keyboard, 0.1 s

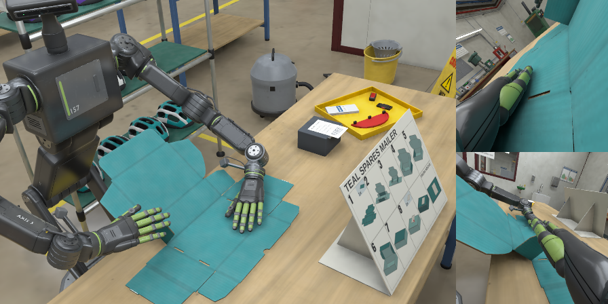R -307 846 900, 12 82 56, 86 -37 36, 30, tips 56 104 74, 27 143 97, 4 154 102, -18 145 97, -40 123 85. L -15 968 1057, -8 92 -39, 19 40 90, 30, tips 56 -104 74, 27 -144 97, 4 -154 102, -17 -145 98, -40 -123 85. Base. Camera 1768, -4 55 83, 100 7 0

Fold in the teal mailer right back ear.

R> d10 s13 x1 L> d3 r9 w7 x4
